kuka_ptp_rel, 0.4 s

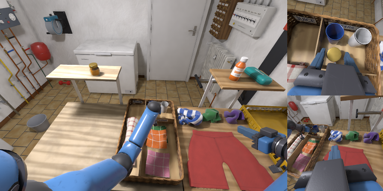R joints 39 16 131 57 -105 -32, 511 -333 287, 75 43 -50, 50 -86 0, 0. L joints -16 30 78 -14 -74 23, 717 81 77, 58 7 -81, 11 -99 0, 63. Torso joints 627. Base. Head 13 41. Camera 112 18 761, 73 16 -66, 22 -98 0

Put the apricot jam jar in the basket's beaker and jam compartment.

R: PTP_REL {A1 0.00, A2 -0.01, A3 0.05, A4 0.00, A5 -0.01, A6 0.02}
R: GRIP(3.0)
L: PTP_REL {A1 -0.17, A2 -0.38, A3 6.86, A4 -0.02, A5 -5.35, A6 -1.65}
